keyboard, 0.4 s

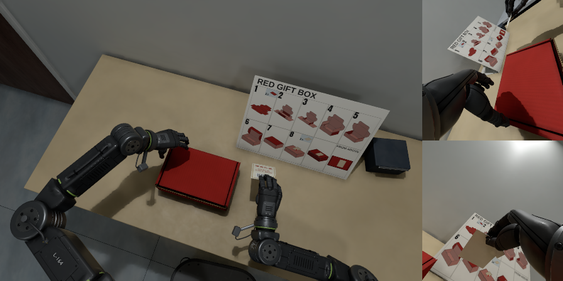R 152 839 229, 4 52 85, 15 -85 51, 0, tips 12 35 104, 17 43 105, 4 45 105, -10 44 101, -23 40 92. L -121 883 337, 8 100 2, -92 8 -38, 72, tips 12 3 105, 18 -81 106, 4 -82 105, -11 -82 102, -23 -82 89. Base. Camera 1027, 0 92 39, 100 0 0

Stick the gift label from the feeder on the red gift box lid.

R> a70 f2 w6 e2 thumb 1 1 -1 index 1 1 0 L> x1
